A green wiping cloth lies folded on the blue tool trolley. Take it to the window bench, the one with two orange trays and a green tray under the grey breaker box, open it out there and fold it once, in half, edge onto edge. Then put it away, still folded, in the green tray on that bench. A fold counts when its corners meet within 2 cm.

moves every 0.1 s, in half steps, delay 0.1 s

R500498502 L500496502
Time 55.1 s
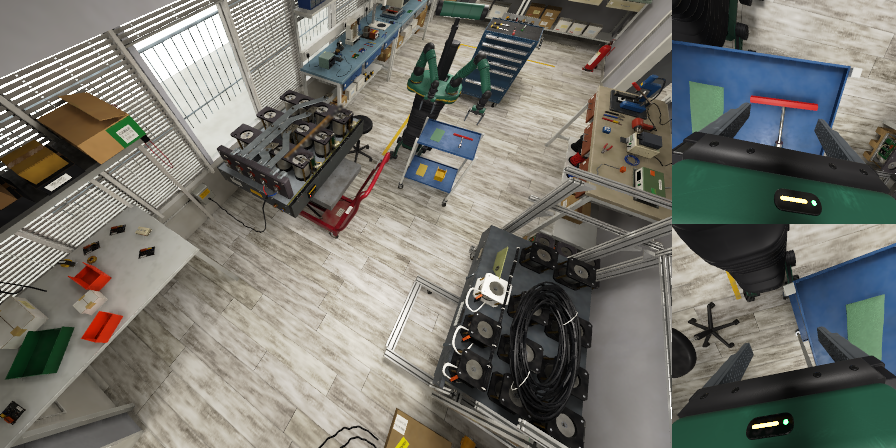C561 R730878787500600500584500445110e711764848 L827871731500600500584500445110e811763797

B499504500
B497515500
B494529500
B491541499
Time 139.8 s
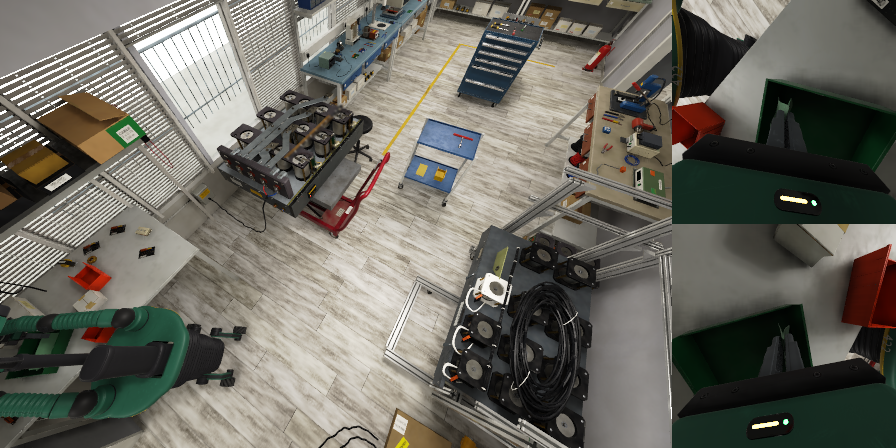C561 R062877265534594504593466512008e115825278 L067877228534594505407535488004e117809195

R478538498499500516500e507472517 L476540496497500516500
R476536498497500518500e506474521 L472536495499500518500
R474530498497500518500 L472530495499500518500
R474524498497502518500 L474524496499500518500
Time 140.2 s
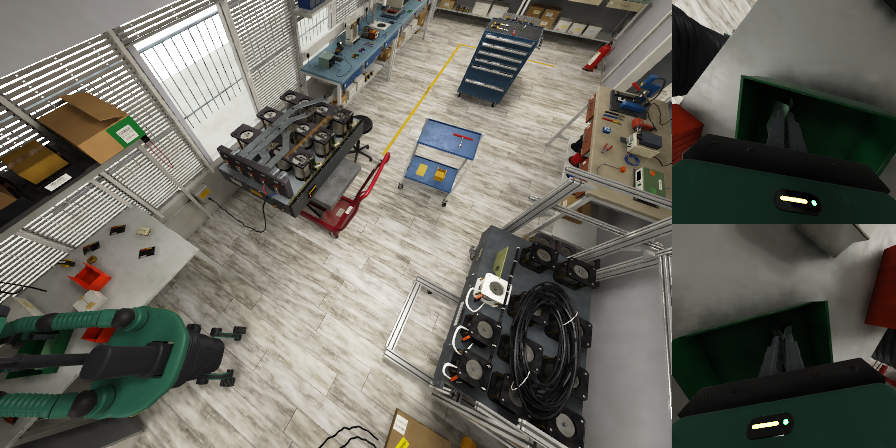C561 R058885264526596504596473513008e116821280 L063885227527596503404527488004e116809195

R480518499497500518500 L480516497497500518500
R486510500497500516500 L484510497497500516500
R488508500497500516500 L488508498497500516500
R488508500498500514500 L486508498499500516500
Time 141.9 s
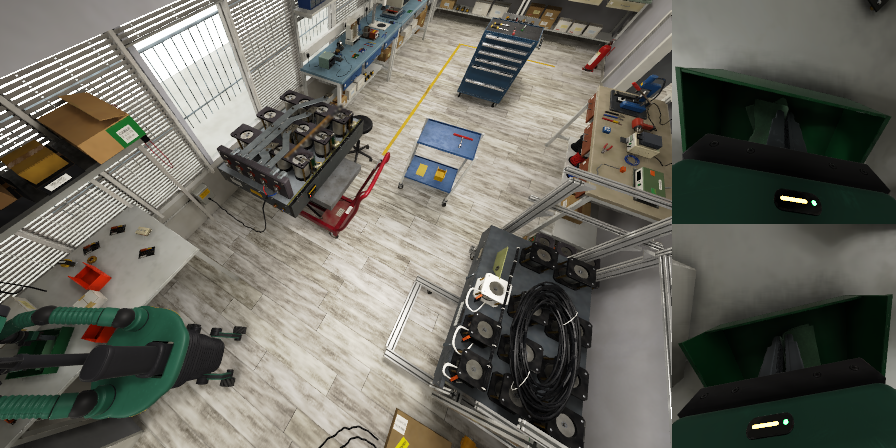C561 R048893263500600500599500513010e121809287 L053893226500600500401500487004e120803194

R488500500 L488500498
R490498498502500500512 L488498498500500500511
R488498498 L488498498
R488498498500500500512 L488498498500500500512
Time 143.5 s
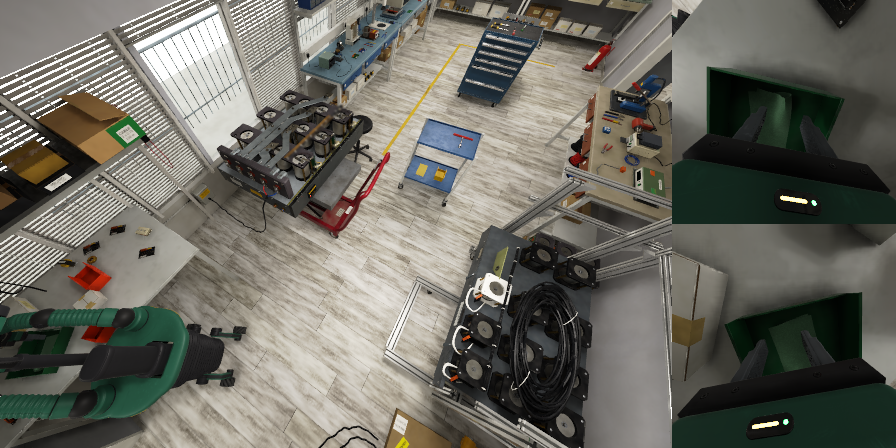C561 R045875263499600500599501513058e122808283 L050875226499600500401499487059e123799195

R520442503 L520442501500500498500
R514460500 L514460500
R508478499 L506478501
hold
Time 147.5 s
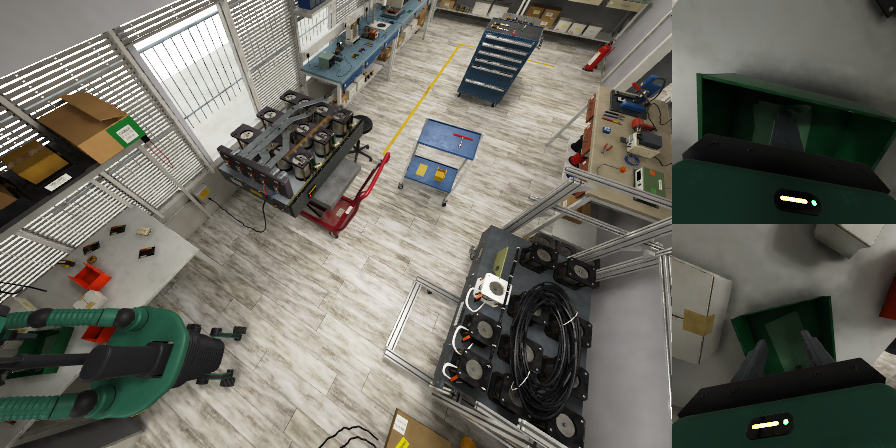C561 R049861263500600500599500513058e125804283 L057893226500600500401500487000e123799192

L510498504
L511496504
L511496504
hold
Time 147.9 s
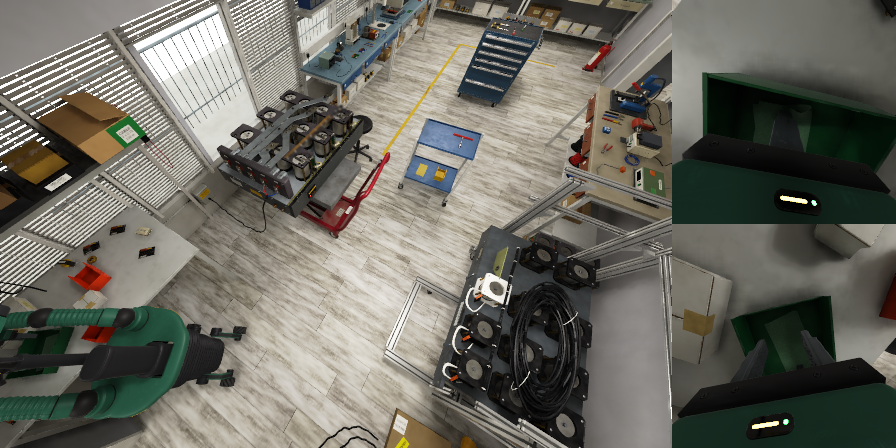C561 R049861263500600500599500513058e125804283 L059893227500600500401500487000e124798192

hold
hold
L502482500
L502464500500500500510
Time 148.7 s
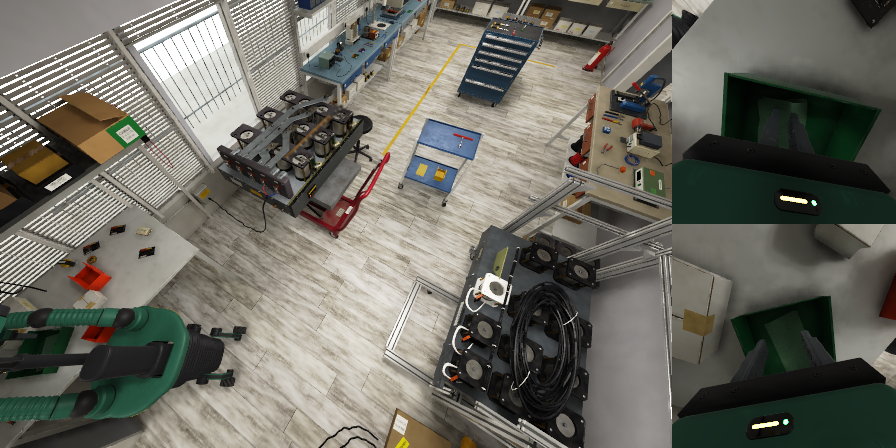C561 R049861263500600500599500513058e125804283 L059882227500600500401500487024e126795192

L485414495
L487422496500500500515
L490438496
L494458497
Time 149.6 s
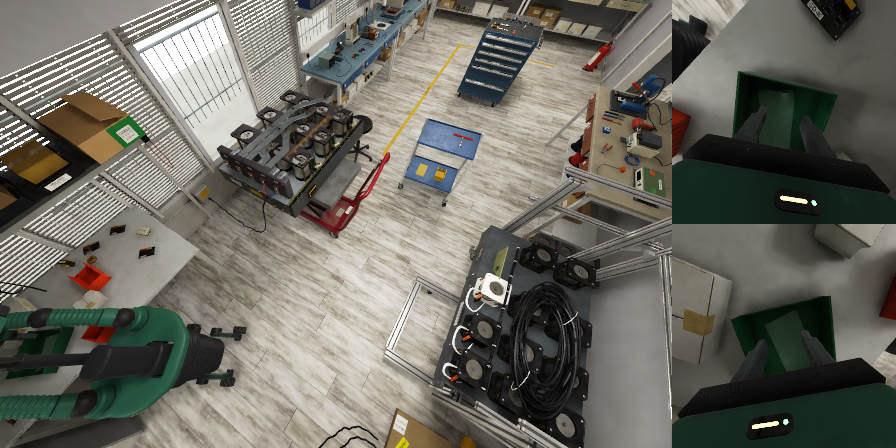C561 R049861263500600500599500513058e125804283 L054861226500600500401500487058e126795195

hold
R512486500500500500515 L512486500500500500515
R524474502500500500540 L524474502500500500540
R536462504 L534460504
R542456505500500500535 L540456505500500500528
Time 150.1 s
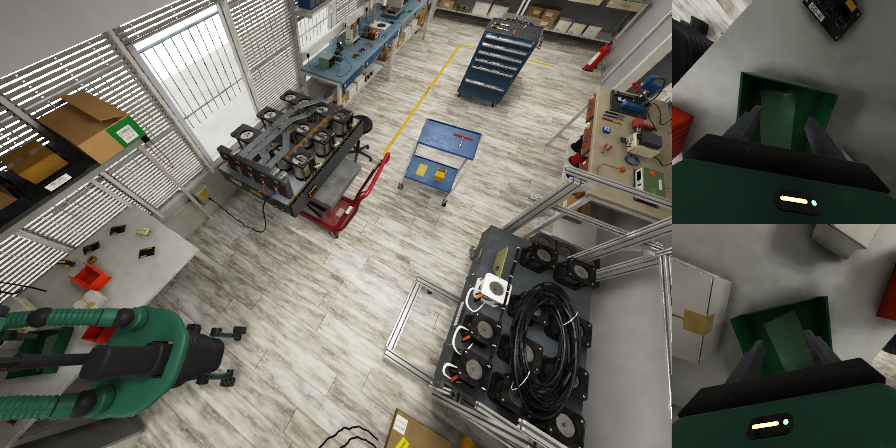C561 R051859263500600500599500513075e127801284 L056859226500600500401500487082e128794194

R536460504 L534460504
R526472504 L526472504500500500500
R512486502 L512484502
hold
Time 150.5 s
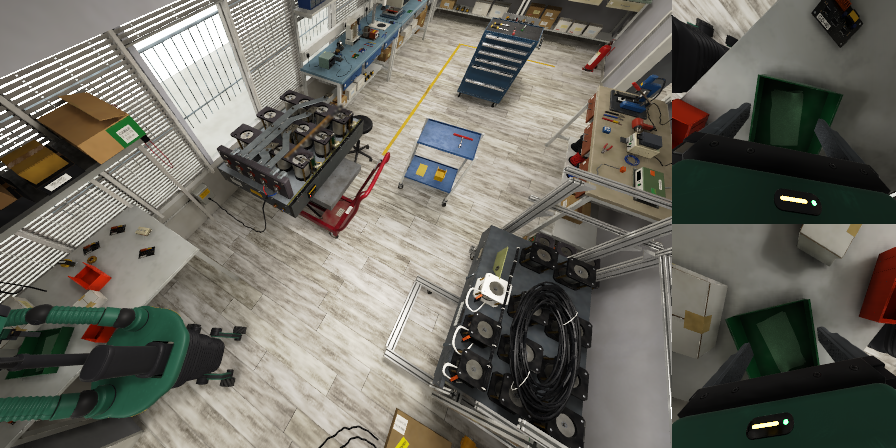C561 R058852264500600500599500513110e133794286 L063852227500600500401500487110e133788194

R502498498
hold
L504498501
R504496501
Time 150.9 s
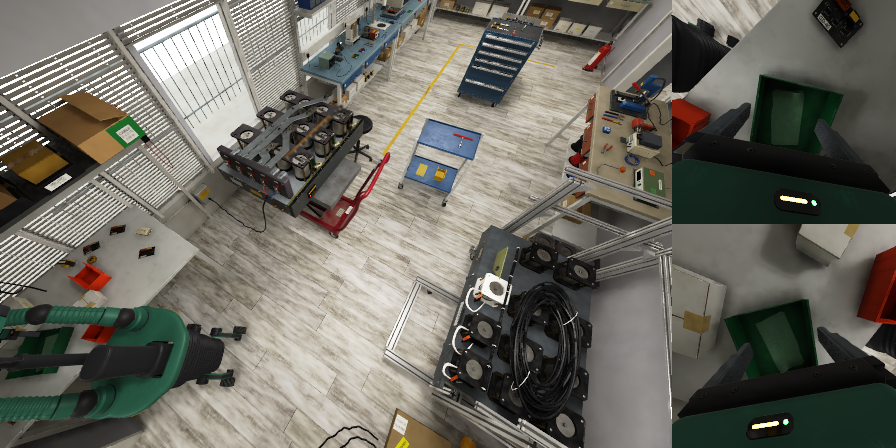C561 R058852264500600500599500513110e133794286 L063851227500600500401500487110e134788194

hold
hold
hold
hold
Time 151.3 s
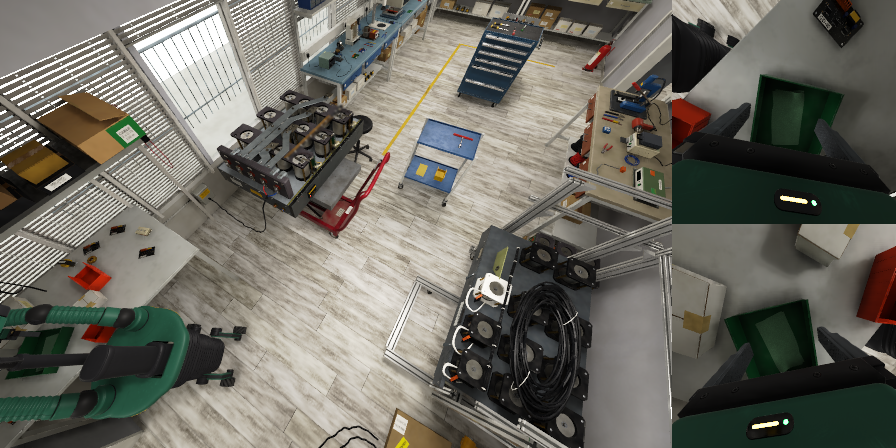C561 R058852264500600500599500513110e133794286 L063852227500600500401500487110e134788194

hold
hold
hold
hold
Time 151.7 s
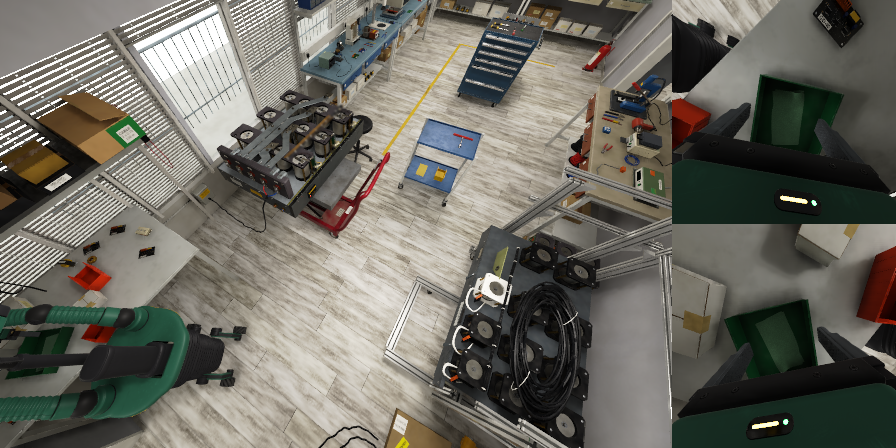C561 R058852264500600500599500513110e133794286 L063852227500600500401500487110e134788194

done
